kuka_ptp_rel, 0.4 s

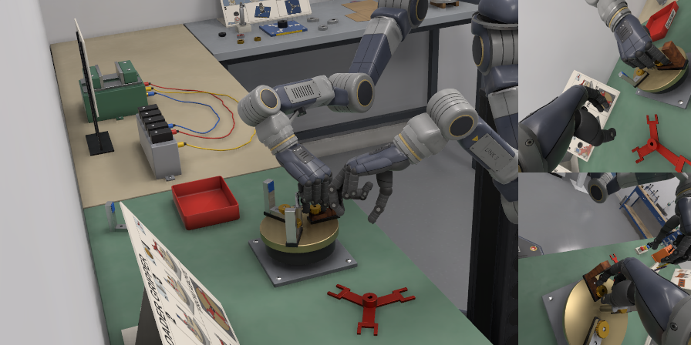R joints -35 66 11 33 28 -100 -90, 480 171 960, 0 0 -100, -58 82 0, 2, tips 3 34 125, 26 59 126, 7 43 70, -10 40 63, -21 40 57. L joints 74 36 -43 112 56 -86 -39, 470 360 1042, 33 13 -93, -83 51 -23, 42, tips 15 -18 125, 24 -76 125, 6 -75 125, -10 -40 66, -21 -39 59. Torso joints 622. Base. Camera 921 1373 1673, -24 -87 -44, -95 30 -8

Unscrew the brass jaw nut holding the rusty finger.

R: PTP_REL {A1 0.00, A2 -0.13, A3 0.02, A4 0.30, A5 0.02, A6 -0.14, A7 0.03}
R: GRIP(10.7)
R: SET_thumb({thumb_x 1.7, thumb_y -13.2, thumb_z 0.5})
R: SET_index({index_x -2.0, index_y 12.2, index_z 1.1})
L: PTP_REL {A1 0.00, A2 -0.02, A3 -0.02, A4 0.14, A5 -0.04, A6 -0.05, A7 0.09}
L: GRIP(42.2)
